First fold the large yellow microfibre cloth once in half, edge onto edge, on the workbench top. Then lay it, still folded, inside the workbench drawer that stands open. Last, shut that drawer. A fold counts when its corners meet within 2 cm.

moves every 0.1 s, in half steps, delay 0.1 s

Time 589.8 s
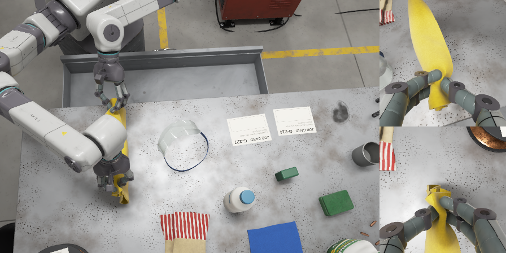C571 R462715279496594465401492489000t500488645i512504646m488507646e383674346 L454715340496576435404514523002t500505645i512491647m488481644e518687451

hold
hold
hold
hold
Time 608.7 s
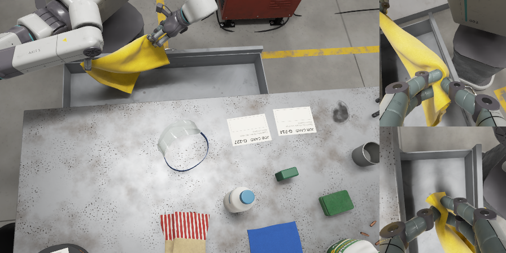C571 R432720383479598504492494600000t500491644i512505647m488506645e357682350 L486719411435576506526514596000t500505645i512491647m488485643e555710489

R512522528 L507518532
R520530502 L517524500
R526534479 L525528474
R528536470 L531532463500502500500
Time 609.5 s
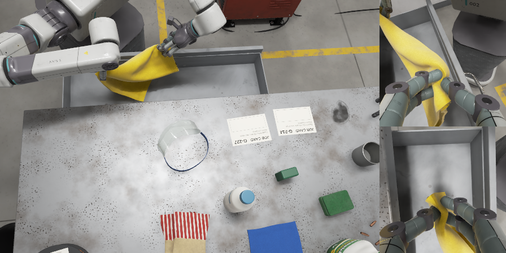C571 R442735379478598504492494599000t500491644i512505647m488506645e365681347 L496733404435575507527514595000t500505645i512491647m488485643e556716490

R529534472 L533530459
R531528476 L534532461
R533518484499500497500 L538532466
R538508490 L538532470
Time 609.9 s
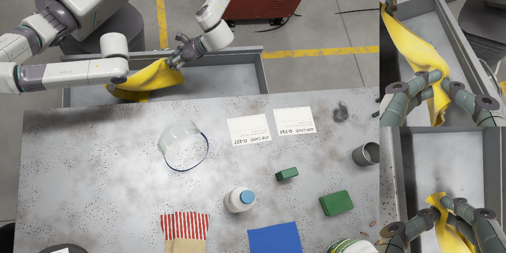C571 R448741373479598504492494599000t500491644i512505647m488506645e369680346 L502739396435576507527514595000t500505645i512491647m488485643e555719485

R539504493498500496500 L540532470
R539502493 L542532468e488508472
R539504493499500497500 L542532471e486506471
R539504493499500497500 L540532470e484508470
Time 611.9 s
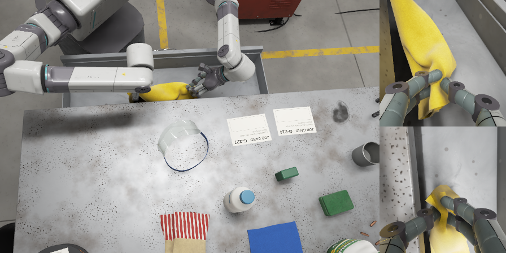C571 R468745368482598503492495600000t500491644i512505647m488506645e386674346 L522756379435576507526514595002t500504645i512491647m488478646e547723471

Lm500486500
Lt500477486m500486500
R499498502 Lm500486499
Lm500487499
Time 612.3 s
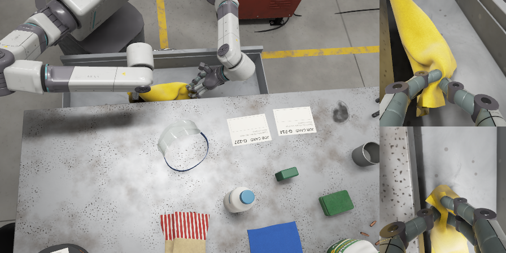C571 R468745368482598503492495600000t500491644i512505647m488506645e387674346 L522756380435576507526514595008t500503644i512491648m488464648e548723471

Lm500488498
hold
Lm500490497
hold
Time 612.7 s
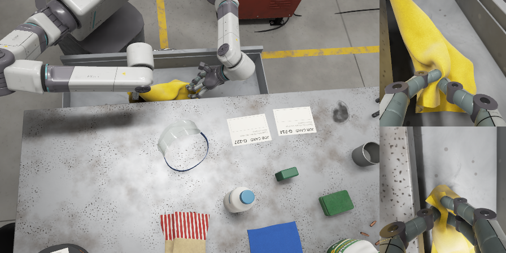C571 R468745368482598503492495600000t500491644i512505647m488506645e387674346 L522756380435576507526514595010t500502644i512490648m488460647e548724472

Lm500489497
Lm500487498
Lm500484499
Lm500482499
Lm500482499
Lm500482498
hold
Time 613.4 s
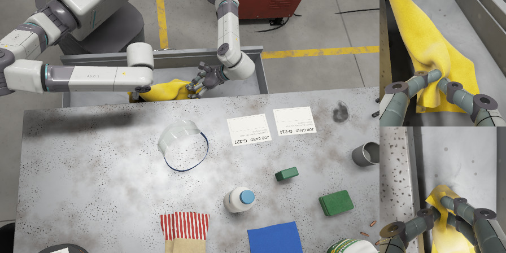C571 R468745368482598503492495600000t500491644i512505647m488506645e387674346 L522756381435576506526515595010t500502644i512490648m488458647e548724472

Lm500486497
Lm500489497
Lm500492496
Lm500493496
Lm500493496
Lm500489497
Lm500485499
Lm500482499
Lm500482499
Lm500482499
Lm500482498
Lm500482498
Lm500484498
Lm500486497
Lm500490497
Lm500493496
Lm500494496
Lm500493496
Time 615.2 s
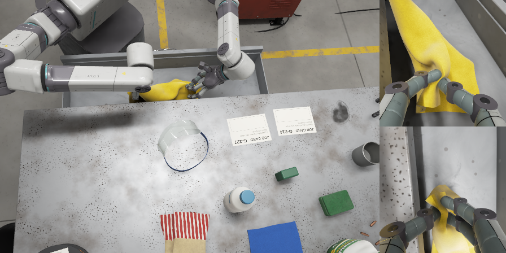C571 R468745368482598503492495600000t500491644i512505647m488506645e387674346 L522756381435576506526515595011t500502644i512490648m488457646e548724472

Lm500513500
Lm500508503
hold
Lm500503502
Lm500504500
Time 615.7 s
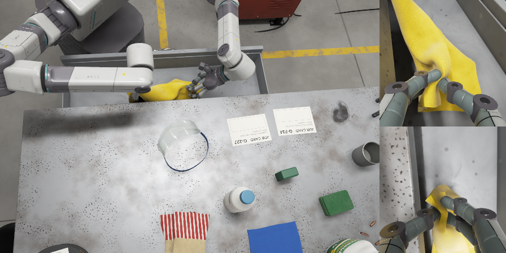C571 R468745368482598503492495600000t500491644i512505647m488506645e387674346 L522756379435576506526515595005t500502644i512490648m488468648e548723471

Lm500505500
R499496502 Lm500505501
Lm500505501
hold
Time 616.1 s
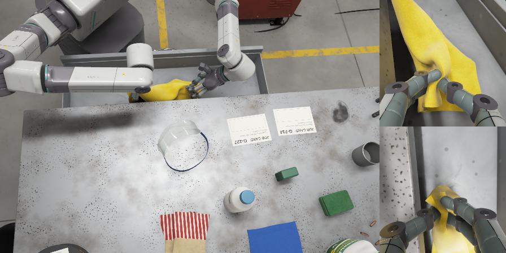C571 R468745368482598503492495600000t500491644i512505647m488506645e386674346 L522756379435576507526514595003t500502644i512490648m488472648e547724471

R499496504 Lm500503500
hold
hold
hold
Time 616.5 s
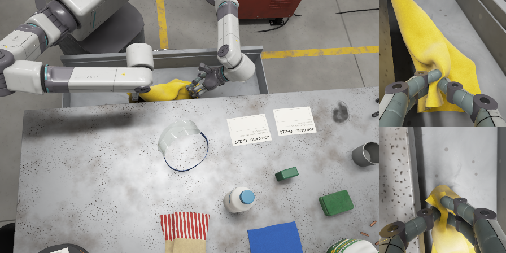C571 R468745368482598503492495600000t500491644i512505647m488506645e386674346 L522756380435576507526514595001t500502644i512490648m488476649e547723471

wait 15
Lt500497496i500510495m500513498
Lm500517495
Lm500517494
Li500511494m500517493
Lm500516493
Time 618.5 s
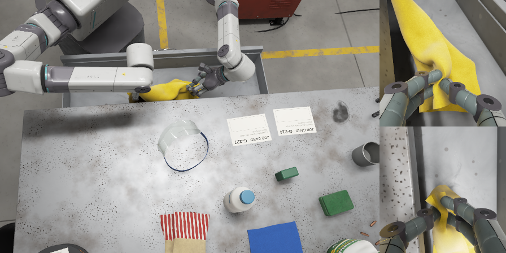C571 R468745368482598503492495600000t500491644i512505647m488506645e386674346 L522756379435576507526514595000t500505643i512491647m488486647e547723471

Li500511494m500516493
Lm500516492
hold
hold
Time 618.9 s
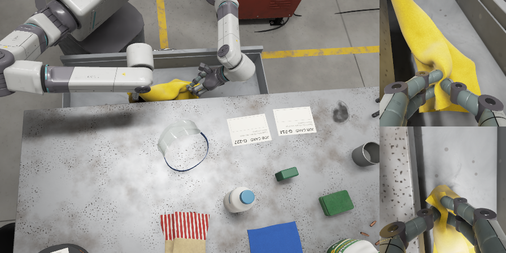C571 R468745368482598503492495600000t500491644i512505647m488506645e386674346 L522756380435576507527514595000t500506643i512492646m488489646e547723471

Lm500516492
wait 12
L501496503
R498492503 L501488503500498500500
R497484505e507504497 L499478504500496500500
R494474508501500503500 L501464506499494497500
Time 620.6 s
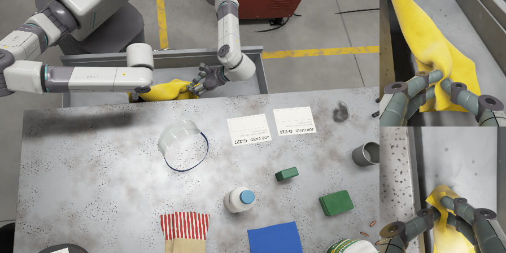C571 R468744368482598503492495600000t500491644i512505647m488506645e386674347 L522756379435576507526514596000t500506643i512492646m488489645e547723471

R492468509501500506500 L503452507499494497500
R493462510500500507500 L503442507499494497500
R493460510500500507500 L503442507499492497500
R493458507501500506500 L503438502498492496500e498468499
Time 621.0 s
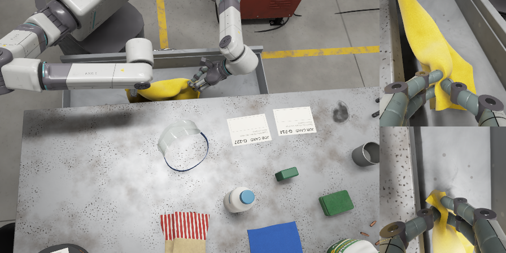C571 R466737369479598504492494600000t500491644i512505647m488506645e386671348 L523745380436577504522513597000t500506643i512492646m488489645e548718473

R493458503501500506500 L505440496499492497500e492466494
R495456497501500506500 L505442489499492497500e485466480
R498458492501498506500 L504444483499494497500
R500458486499498504500 L505446479499494497500
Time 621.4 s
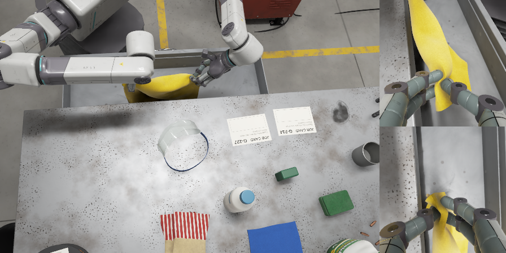C571 R465730369475597505492493599000t500491644i512505647m488506645e386670349 L524735378438578500517513598000t500506643i512492646m488489645e547712472

R499458484499500504500 L505446475499494497500
R499456484499500504500e515496503 L507446473499494497500
R499456484499500504500 L505446475498494499500
R500460486499500504500 L505450479498494499500
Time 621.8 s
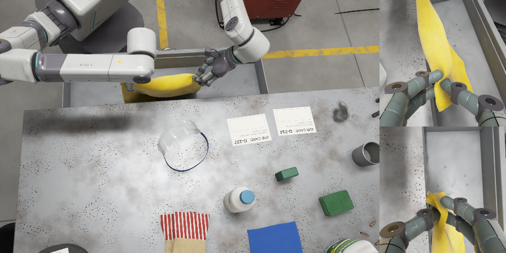C571 R465720365472596505492493599000t500491644i512505647m488506645e388668351 L526722372439580497512513598000t500506643i512492646m488489645e539703463

R501464488499500504500 L505456482499494497500
R501472491499500504500 L502464487
R499482494 L500476493
R498490499
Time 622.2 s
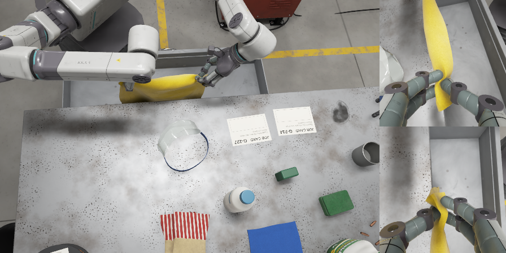C571 R465714362469595505492492599000t500491644i512505647m488506645e389666352 L527714367440580495509513599000t500506643i512492646m488489645e532697457

L499494504500498500500
L498498506
hold
hold
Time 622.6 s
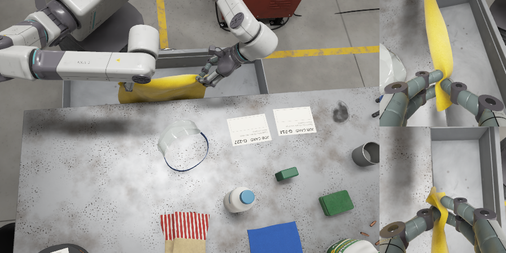C571 R465713362469595505492492599000t500491644i512505647m488506645e389666352 L527713367440580495509513599000t500506643i512492646m488489645e531697457

hold
L495498507
R501496503
L497498508
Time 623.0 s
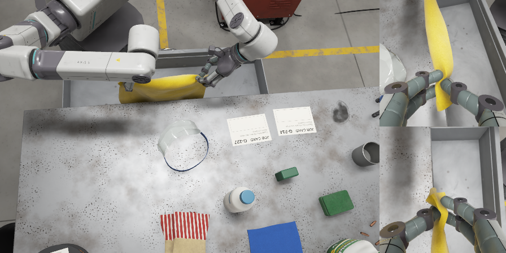C571 R465713362469595505492492599000t500491644i512505647m488506645e389666352 L527713367440580495509513599000t500506643i512492646m488489645e532697457

hold
hold
hold
hold
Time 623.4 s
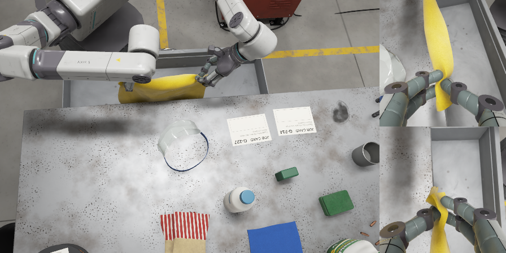C571 R465713362469595505492492599000t500491644i512505647m488506645e389666352 L526713367440580495509513599000t500506643i512492646m488489645e532697458

hold
hold
hold
hold
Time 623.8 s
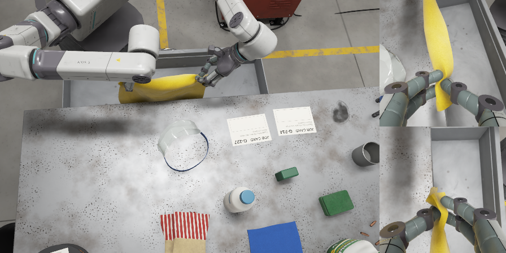C571 R465713362469595505492492599000t500491644i512505647m488506645e389666352 L527713367440580495509513599000t500506643i512492646m488489645e532697458

hold
hold
hold
hold
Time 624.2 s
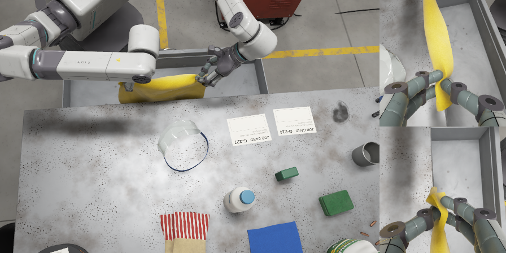C571 R465713362469595505492492599000t500491644i512505647m488506645e389666352 L527713367440580495509513599000t500506643i512492646m488489645e532697458

hold
hold
hold
hold
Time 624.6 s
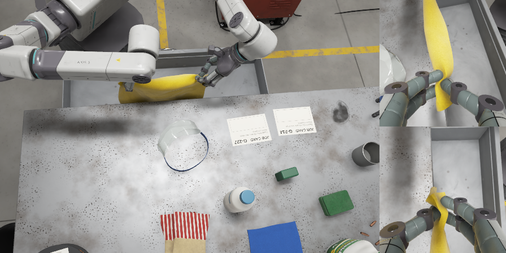C571 R465713362469595505492492599000t500491644i512505647m488506645e389666352 L527713367440580495509513599000t500506643i512492646m488489645e532697458

hold
hold
hold
hold
hold
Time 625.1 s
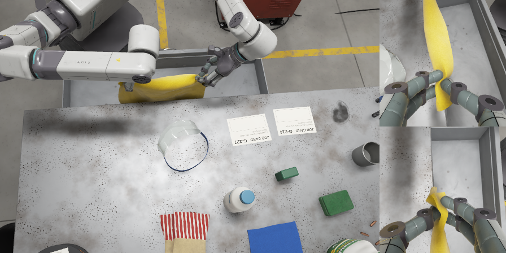C571 R465713362469595505492492599000t500491644i512505647m488506645e389666352 L527713367440580495509513599000t500506643i512492646m488489645e532697458

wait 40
R498506506 L499506509
R498514511 L499516512
R499524516 L500526517e521516515
R499530523 L499532523
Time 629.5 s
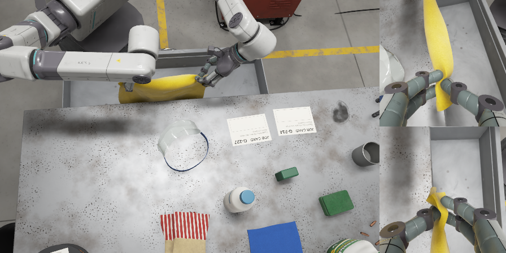C571 R465715362469595505492492599000t500491644i512505647m488506645e389666352 L527715368440580495509513599000t500506643i512492646m488489645e534699459

R496528534 L498528535
R495522545 L494522544500502500500
R494518551 L494518551
R494518551e514504497 L493518553
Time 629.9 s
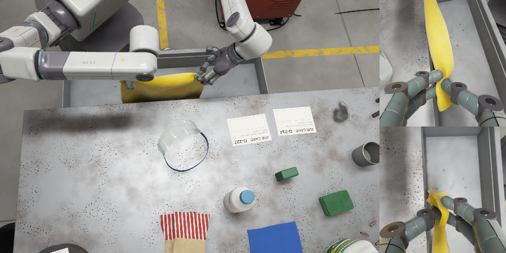C571 R464722369469595505492493599000t500491644i512505647m488506645e389666352 L526722374441580495509513599000t500506643i512492646m488489645e543704468

R494520551 L494520554
R495522553 L495522553
R496524555 L496526555500500500500
R495528557 L494528559e526520554
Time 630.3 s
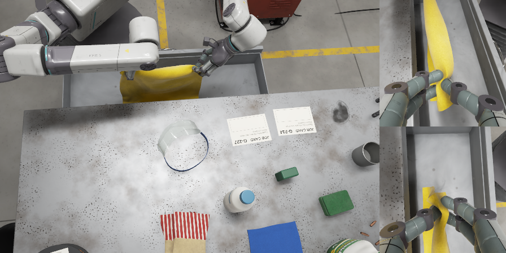C571 R464727379469595504492493599000t500491644i512505647m488506645e390666352 L525727385441580495509513599000t500506643i512492646m488489645e551709479

R494530559 L494530559
R494532559 L494530559
R494532559e534514489 L494532559
R494532559e539520483 L494534559
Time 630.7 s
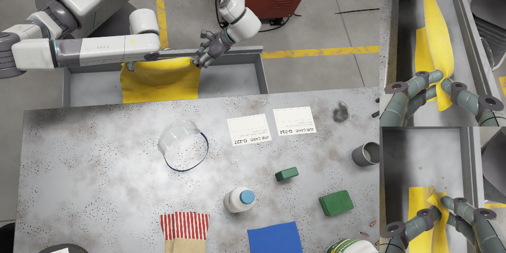C571 R463734391469595504492493599000t500491644i512505647m488506645e394664354 L524734397441580495509513599000t500506643i512492646m488489645e557714492

R493532556e538516490 L495532557
R492532558e541518490 L494532559
R492532558e547524488 L494532559
R494530554e547526488 L494530554
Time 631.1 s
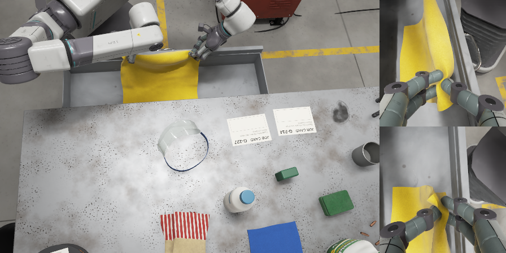C571 R462742405469595504492493599000t500491644i512505647m488506645e404669351 L523742411441580495509513599000t500506643i512492646m488489645e560719509

R494524544e542524492 L495524545
R495516533e534526489 L496518534
R496506517503500499500 L497506515
L497500505
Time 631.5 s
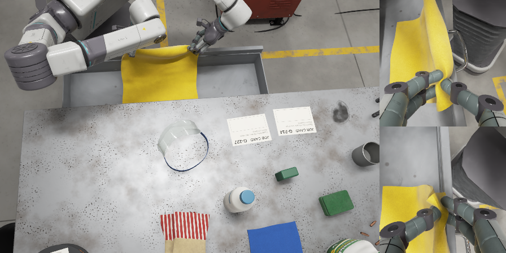C571 R461747414469595504492493599000t500491644i512505647m488506645e411673349 L523748419441580495509513599000t500506643i512492646m488489645e560722516

hold
hold
hold
hold
